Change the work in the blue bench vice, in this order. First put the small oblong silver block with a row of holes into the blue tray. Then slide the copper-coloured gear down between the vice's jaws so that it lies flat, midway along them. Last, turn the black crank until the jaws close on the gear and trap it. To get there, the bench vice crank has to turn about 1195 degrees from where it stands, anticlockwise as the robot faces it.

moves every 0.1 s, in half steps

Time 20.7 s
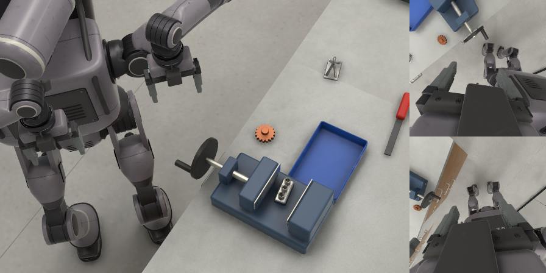C558 R393795425500600500402500478094e328771421 L457798465500600500402500478094e487770525

hold
L507504497500498500500
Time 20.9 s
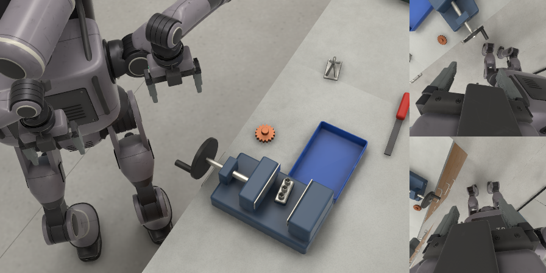C558 R393795425499600500402499478094e328771421 L458798465500600500403500478094e487770525

L517512490499492498500
L536526478497484499500
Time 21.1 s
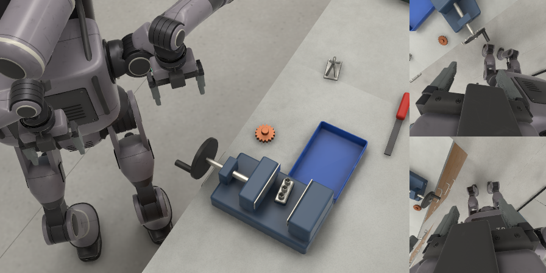C558 R393795425500600500402500478094e328771421 L460799463501600500403501474094e488770525

L556538469496476497500
L569548460496472495500e513520498
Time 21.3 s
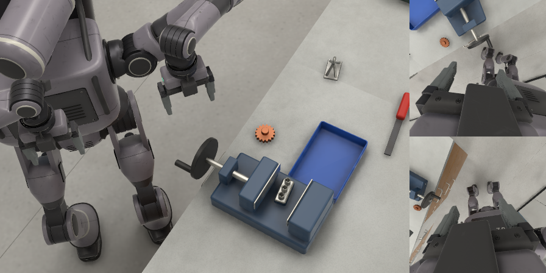C558 R393795425500600500402500478094e328771421 L465803461501600499405501467094e490773524

L576554455496468495500e506510499
L579554453494466496500e510512493
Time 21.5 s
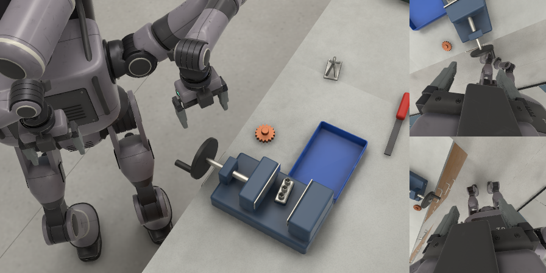C558 R393795425500600500402500478094e328772421 L475810455503600498411501454094e491774524

L582554454493466495500
L582556454495468494500
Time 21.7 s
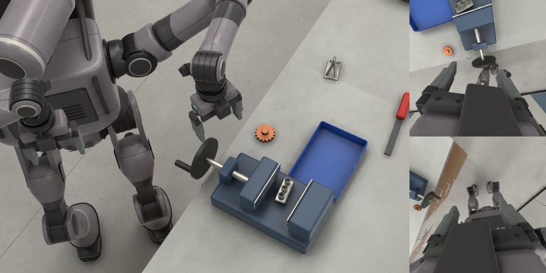C558 R393795425500600500402500478094e328771421 L483816450505600496418502443094e492776522

L579556453495468494500
L579554453493468495500
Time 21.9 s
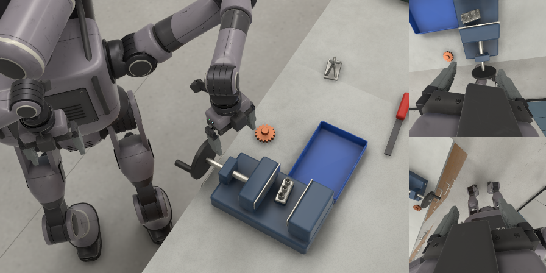C558 R393795425500600500402500478094e328771421 L492822445507600495425502434094e494777519

L581554456493468495500
L581554456494466496500
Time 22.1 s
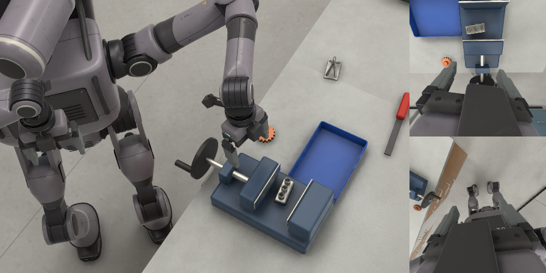C558 R393795425500600500402500478094e328771421 L498826441509599494431502428094e495778517

L580554455494466496500
L580552455495468494500
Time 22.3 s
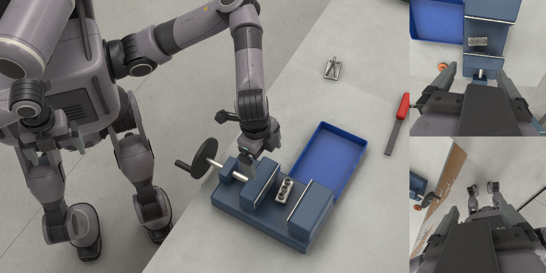C558 R393795425500600500402500478094e328771421 L509834435511599494443501418094e495778512

L578548460495470494500
L564536467496474495500
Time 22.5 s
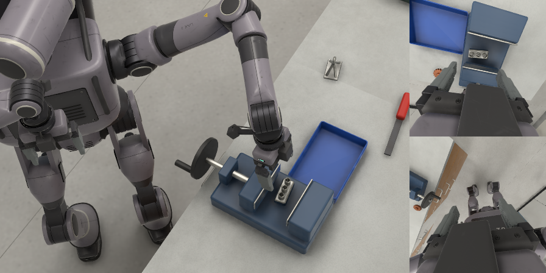C558 R393795425500600500402500478094e328771421 L515838432513599494450501413094e495778507

L542524477496482495500
L522512485496490497500
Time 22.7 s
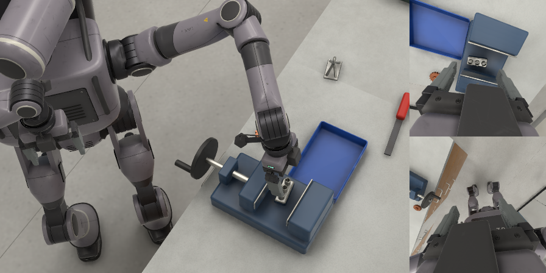C558 R393795425500600500402500478094e328771421 L521841430515599494458501409094e495779503

L510504493
hold
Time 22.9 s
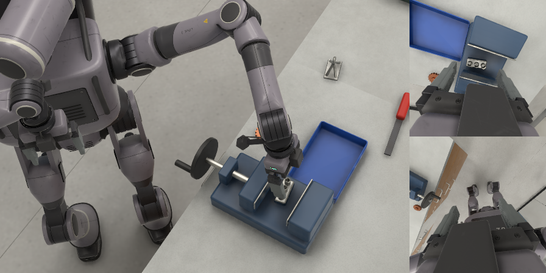C558 R393795425500600500402500478094e328771421 L521841429515599493458500409094e495779502

L499500498
L499500498
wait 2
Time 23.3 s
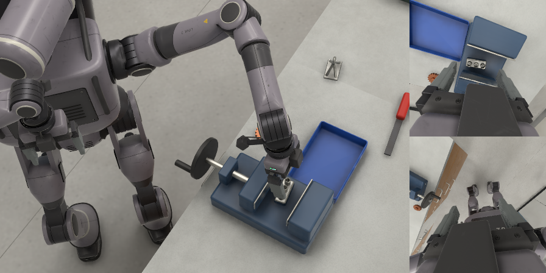C558 R393795425500600500402500478094e328771421 L521841429515599493458500409094e495779502

L500508500
L500522500
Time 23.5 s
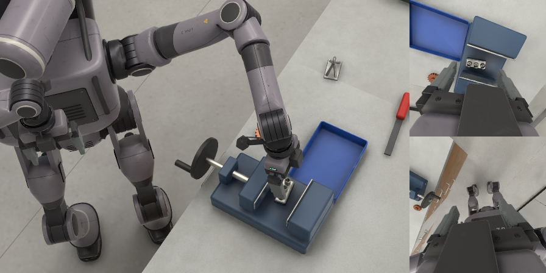C558 R393795425500600500402500478094e328771421 L521841429515599493458500409094e496779502

L501548502
L503572501
